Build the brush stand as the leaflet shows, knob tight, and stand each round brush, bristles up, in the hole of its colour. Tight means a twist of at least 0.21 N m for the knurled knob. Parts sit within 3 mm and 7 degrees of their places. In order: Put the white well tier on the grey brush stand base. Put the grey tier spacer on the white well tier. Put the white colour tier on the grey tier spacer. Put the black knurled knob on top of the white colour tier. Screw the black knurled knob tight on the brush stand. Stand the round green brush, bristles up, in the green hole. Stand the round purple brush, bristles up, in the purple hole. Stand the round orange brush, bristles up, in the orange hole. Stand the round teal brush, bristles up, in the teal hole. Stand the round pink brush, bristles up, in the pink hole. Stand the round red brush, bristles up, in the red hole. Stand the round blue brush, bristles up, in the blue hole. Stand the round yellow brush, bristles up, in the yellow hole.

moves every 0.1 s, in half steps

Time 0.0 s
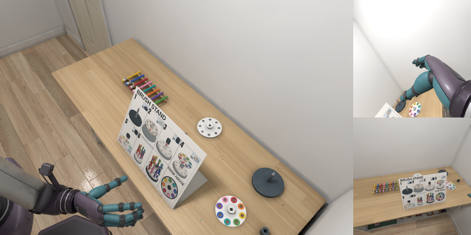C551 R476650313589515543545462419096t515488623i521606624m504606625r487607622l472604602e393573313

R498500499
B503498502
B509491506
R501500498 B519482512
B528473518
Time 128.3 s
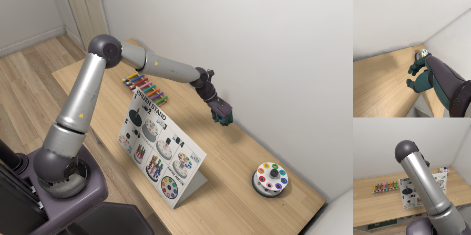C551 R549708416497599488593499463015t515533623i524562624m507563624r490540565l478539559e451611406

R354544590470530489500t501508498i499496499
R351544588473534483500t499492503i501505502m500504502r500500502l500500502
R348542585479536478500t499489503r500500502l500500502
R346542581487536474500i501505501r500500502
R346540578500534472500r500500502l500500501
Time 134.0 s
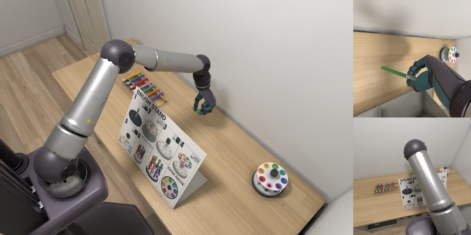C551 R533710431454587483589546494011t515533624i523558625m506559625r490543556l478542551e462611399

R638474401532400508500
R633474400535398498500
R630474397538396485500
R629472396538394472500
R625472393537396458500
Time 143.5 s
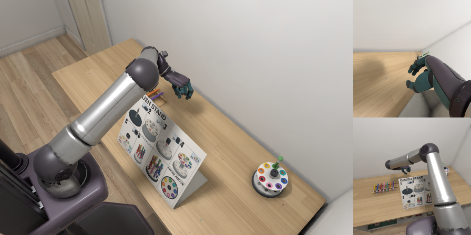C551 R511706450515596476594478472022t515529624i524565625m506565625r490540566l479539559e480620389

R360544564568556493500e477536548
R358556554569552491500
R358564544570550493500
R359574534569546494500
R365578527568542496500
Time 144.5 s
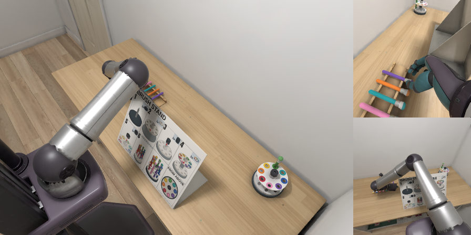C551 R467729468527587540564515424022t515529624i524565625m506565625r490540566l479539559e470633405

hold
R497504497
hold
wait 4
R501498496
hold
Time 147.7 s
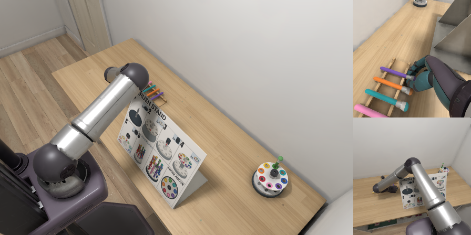C551 R467738469528586542562518424012t515533624i524559626m507560625r490540564l479539558e470638407

R500496497t501512497i499496498m499495498r500500497l501500497
R500492497i499494498m499494497r500500497
R501480496r500500497l501501498
R503464497r500500497l500500498
R512444494494496501500t501512496i499495498r500500497l500500498
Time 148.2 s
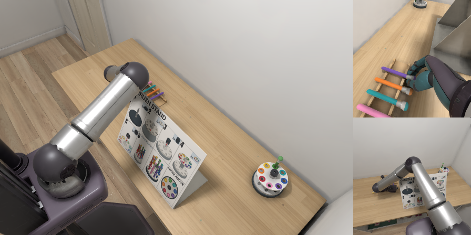C551 R468735469528586542562517424011t515533624i524558625m506560625r490540560l479540554e470637406

R527426489487492500500
R552412480476484501500r500501498l500501498
R578406471465478502500e531444453
R601406461455470502500e534444445
R617410451448464501500r499501499l500501499e535448441
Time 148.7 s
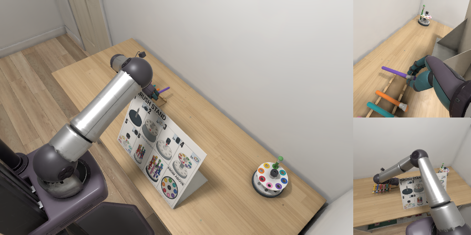C551 R480719465522593528572504430011t515533624i523559625m506560625r490541558l479541552e475627399

R626414443445460501500t501513496i499494498m500493497
R630418435442458502500t501515495i499493498r500501499l500501499
R631422428442458502500t501516495i499492498m500492497r500501499
R628426421442456502500
R626432414443456500500r500501499
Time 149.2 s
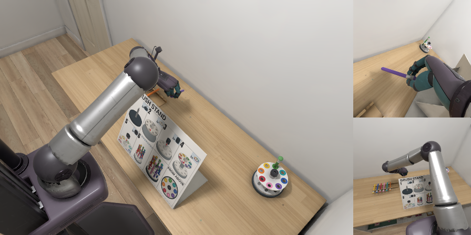C551 R504704451517599497588483456011t515534624i524558625m507560625r490542556l478542551e480617387

R624436410444456499500r500501499
R621442405444456499500
R622446401447456498500
R619450395447454498500
R617456391449454500500e513460420
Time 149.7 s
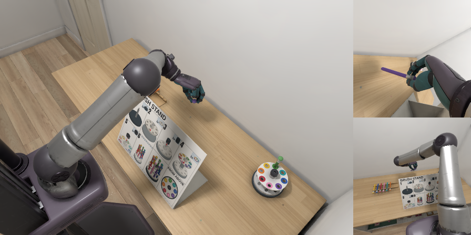C551 R528693431522592468596474491011t515534624i524558625m507560625r490543556l478542551e482607373

R614460389449454500500e510462421
R612464385450456498500e507464418
R610468381451456496500
R610472378453456498500
R607478375454454496500
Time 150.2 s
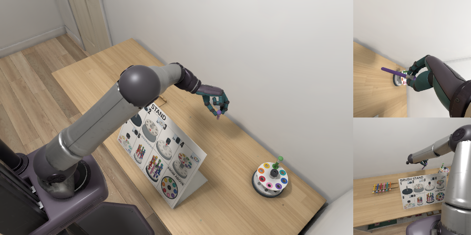C551 R550687409535578448593477528011t515534624i524558625m507560625r490543556l478542551e483600358

R605482374456454497500
R603488373457454496500e496478419
R605490371458454497500e497484418
R604496368461452497500e498490416
R604500368464450497500e500494415
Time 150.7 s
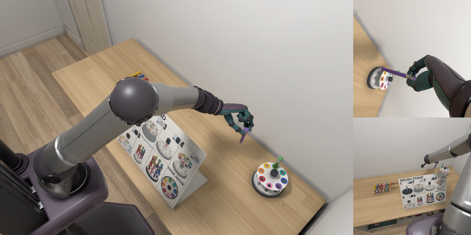C551 R571684384554561442579488560011t515534624i524558625m507560625r490543556l478542551e482596343

R603506367467446496500e505504409
R604514368471444497500e512520396
R605524374478440498500e521544373
R604534378486436501500e529576341
R597540391493438502500e530608321
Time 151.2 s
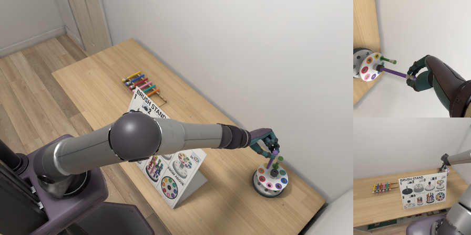C551 R592687361574552458550499587011t515534624i524558625m507560625r490543556l478542551e484600322

R585544404499444504500e527634321
R566540425502456504500e518638347
R546532447505470504500e512616391
R528522469504482501500
hold
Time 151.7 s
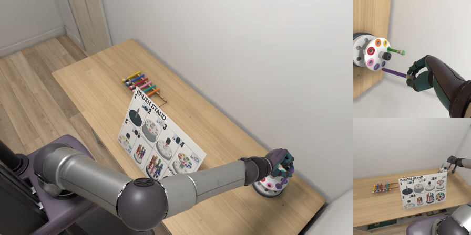C551 R603695350581554477527500596011t515534624i524558625m507560625r490543556l478542551e488621296

Rt501514496i499494498m499493497
Rt501511497i499495498m499494497
hold
hold
hold
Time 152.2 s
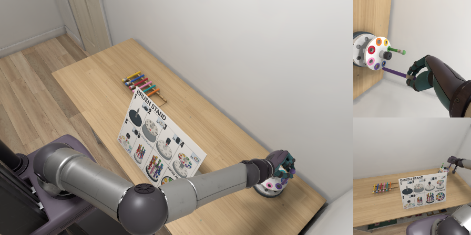C551 R604695349581554478526499597011t515533624i524558625m506560625r490543556l478542551e488624294

hold
R493498502
hold
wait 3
R497498500499498502500
R497500503496498505500
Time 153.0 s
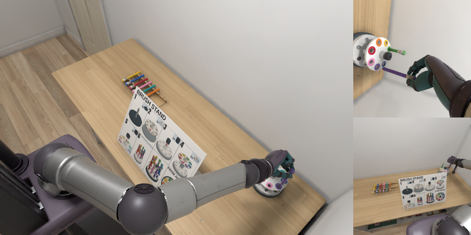C551 R603695350581554478526499597011t515533624i524558625m506560625r490543556l478542551e488624294

R497502503497500507500
R496504505495500509500
R496508505495500509500
R496512502
R497512500
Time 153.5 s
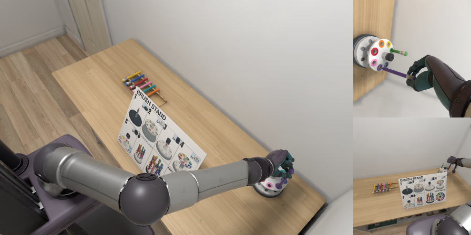C551 R603697350578558477526503597011t515533624i524558625m506560625r490543556l478542551e489621299

R497514500
R497514500
R497514500
R497514500
R497514500
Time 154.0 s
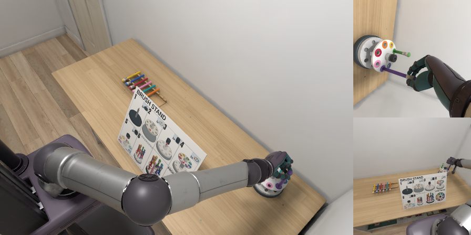C551 R603700350578558477525504597011t515533624i524558625m506560625r490543556l478542551e490622299

R497514500
R497514500
R497514500
R497514500
R497514500
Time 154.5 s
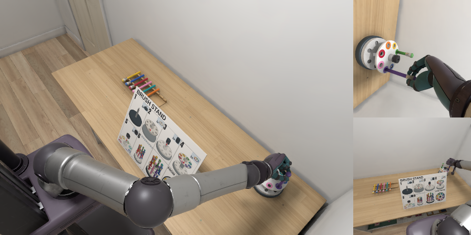C551 R603703350578558477525504597011t515533624i524558625m506560625r490543556l478542551e491625298

R497514500
R497514500
R497514500t501512496m500495498
R497514500
R497514500
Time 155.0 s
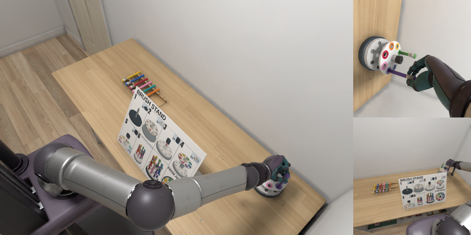C551 R603706350578558477526504597011t515533624i524558625m506560625r490543556l478542551e491628298

R496514499
R496514499
R497514500
R496514502
R497514500
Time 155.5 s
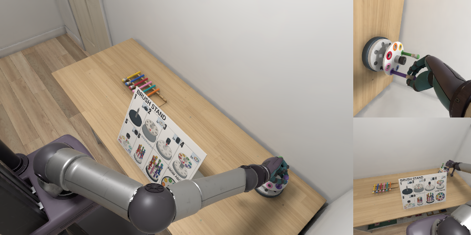C551 R603709350578558477525504597011t515533624i524558625m506560625r490543556l478542551e492630297

R496514502
R497512500
R497510500
R497506500
hold
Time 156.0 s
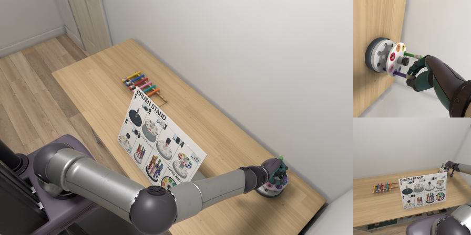C551 R603712350578558477525504597011t515533624i524558625m506560625r490543556l478542551e492632297

hold
hold
Rt500509498i499496499m500496499
Rt500503499i500499499m500499499
R497496500t500499500i500501500m500501500
Rt500497500i500503500m500503500
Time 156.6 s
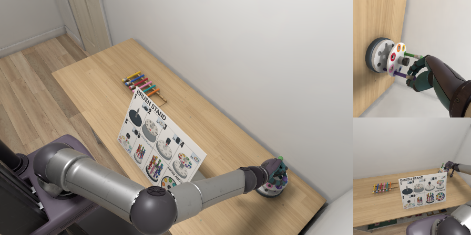C551 R603712350578558477525504597014t515532624i524559625m506561625r490543556l478542551e492633297

R497488500t500496500i500504500m500504500
R497478500
R497460500t500499500i500503500r500500503l501498502
R497442500r500499503l500499503
R495424503501502498500r500498507l500498506
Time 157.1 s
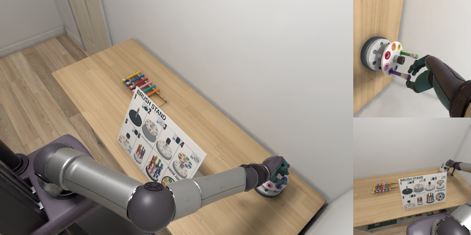C551 R603707350578558477525504597021t515529624i524564625m506565625r490542559l478541553e492629297

R491414508503506500500i500501500r500499504l500499504
R478420521509518502500
R461436538515532507500r500500502l500500502
R440464562524552509500
R419486581530566511500r500500502e480390667
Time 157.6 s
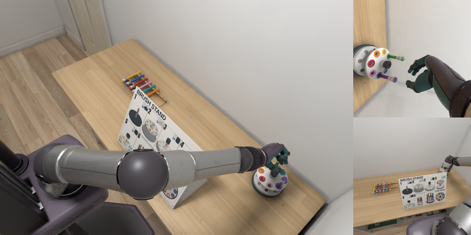C551 R597695357571563469542497591021t515529624i524565625m506565625r490541564l478540558e488611308

R403504594531578510500r500500502l501500501e479408684
R391514599528584507500e479434681
R381520605523582506500l501500501e480460667
R376524608517578504500r500499501e485484648
R372524610512570502500e491502632
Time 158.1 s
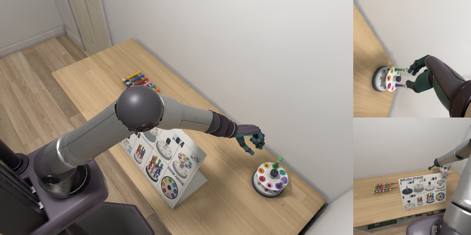C551 R577698376548573451581485557021t515529624i524565625m506565625r490540566l479539559e485599340

R371526611508564499500e495518620
R369524613504556498500e498528614
R371524614504552495500
R371522614504548495500
R371522614503544493500
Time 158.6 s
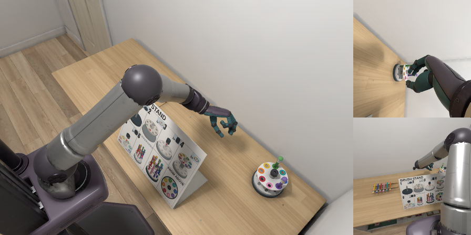C551 R553702398530574440595480524021t515529624i524565625m506565625r490540566l479539559e484603362

R369522613505540491500
R371522611507536488500
R369522610510534488500
R370522609514532486500
R372522607517532485500
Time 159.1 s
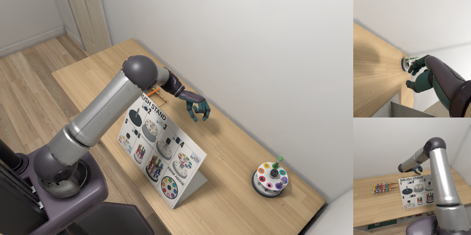C551 R528707420522576439596472499021t515529624i524565625m506565625r490540566l479539559e480612383

R371524604521530484500
R370524603527530483500
R371526601532528482500
R371528599538528482500
R372530597544528481500
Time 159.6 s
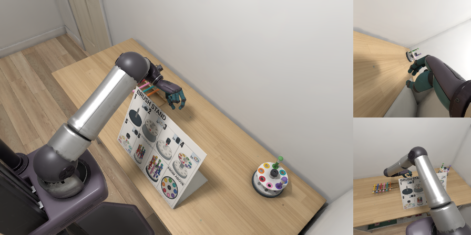C551 R504712441521585451590463475021t515529624i524565625m506565625r490540566l479539559e471622399

R371532596552528480500
R370534593560528480500
R368538589570530480500
R371540586579530482500e457530537
R373546583587532485500
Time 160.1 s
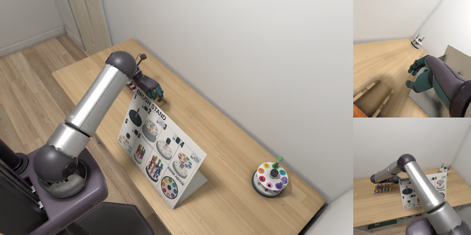C551 R479720460527595485577469444021t515529624i524565625m506565625r490540566l479539559e461629410

R380550578593532488500
R393552568587528491500
R411550556579524495500
R437542539559518497500
R459534526540512499500
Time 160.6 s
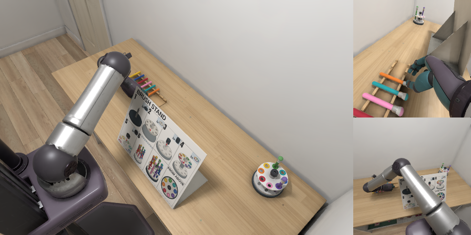C551 R462729475534589529564500423021t515529624i524565625m506565625r490540566l479539559e455633414

hold
R491510505510502500500
R497502500
hold
hold
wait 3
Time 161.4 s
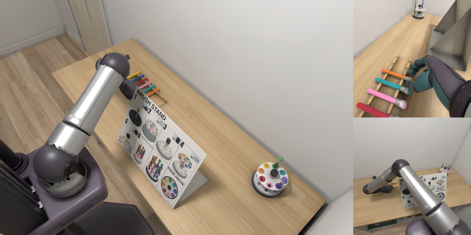C551 R460731476535587534563505422021t515529624i524565625m506565625r490540566l479539559e454635415

R504498495
hold
hold
hold
hold
R500504497
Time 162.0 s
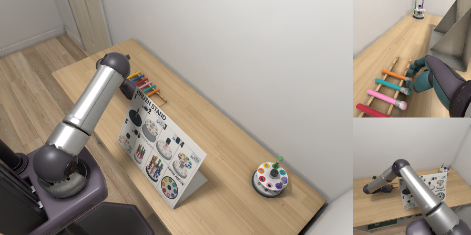C551 R461731476535587534563505422021t515529624i524565625m506565625r490540566l479539559e454634415

R500512497
R501524498
R503532500
R504532501502500501500
R504526501
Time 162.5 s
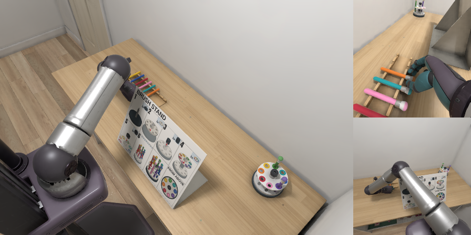C551 R461736476535587534563505422021t515529624i524565625m506565625r490540566l479539559e454638416

R504516498
hold
hold
hold
hold
Rt500505500i500496500m500495500
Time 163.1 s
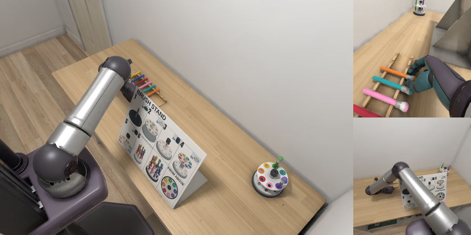C551 R462738476535587534563505422021t515529624i524565625m506565625r490540566l479539559e454639416

hold
Rt500505500i500496500m500495500
Rt500500499i500495500m500500499
Rt500500499m500500499
Rt500502500i499500500m500499500
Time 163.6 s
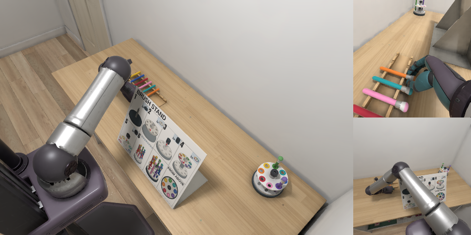C551 R462738476535587534563505422015t515531624i524559626m506561625r490540566l479539559e454639416

Rt501510498i499499499m500496499r500500499l500500499
Rt502516496i499495498m500493498r500500497l500500497
R500496497t502519494i499492497m499491496
R500490497r500500497l501500497
R503478497i499492497r500500497
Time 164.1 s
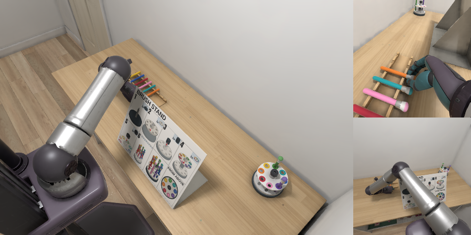C551 R462737477535587534563505423011t515534624i524559625m506560625r490540562l479540556e454639416

R504462495497500500500r500500497l500500498
R514448489489496504500r500500497l500500498
R533436478478492511500
R560434464463486517500r500501497l500501498
R590438447447480524500
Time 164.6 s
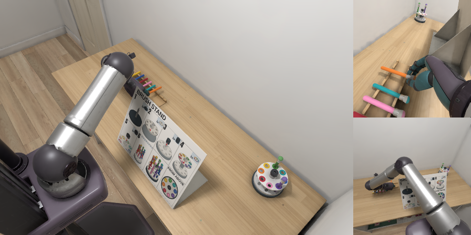C551 R467728473528593525566500425011t515534624i524559625m506560625r491540558l479540553e458632413

R612446432435470527500
R630452420429462527500t501517494r499501499l500501499
R637458413427452526500
R640460410430446523500
R640462407432440520500r500501499l500501499
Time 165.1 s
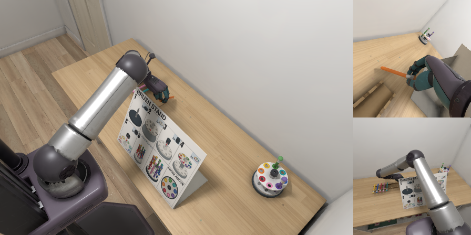C551 R491720456510598485586484451011t515534624i524559625m506560625r490541557l478542552e470626402

R638462406438438516500
R637462405442434515500
R637462405446432513500
R635462401448430510500
R633462400451430509500
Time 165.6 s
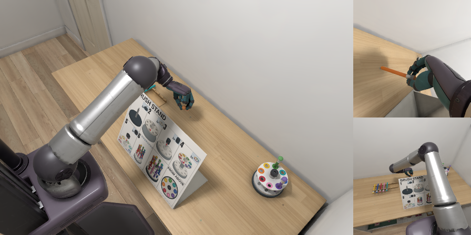C551 R517712437515588455599483499011t515534624i524559625m506560625r490542556l478542551e479618389

R630462397452428508500
R629462396457426506500
R625462393459426506500
R625462390461426504500
R625464388465424502500e509444384
